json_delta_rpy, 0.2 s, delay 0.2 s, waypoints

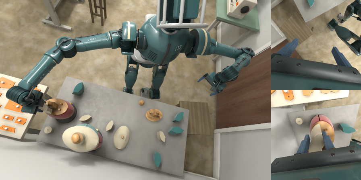R 410 -671 1003, -1 0 -100, -99 14 1, 39. L 280 310 1043, 0 0 -100, -80 -59 0, 106. Base. Camera 604 -281 1835, -34 15 -93, 2 99 15

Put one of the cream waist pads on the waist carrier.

{"right": {"position": {"x": 0.0, "y": 0.0, "z": -5.0}, "grip": 0.25}, "left": {"position": {"x": 0.0, "y": -0.4, "z": 0.2}, "rotation": {"roll": 0.1, "pitch": 0.2, "yaw": -0.1}}, "base": {"forward": 0.1, "left": 0.4, "turn_left": 0.0}}
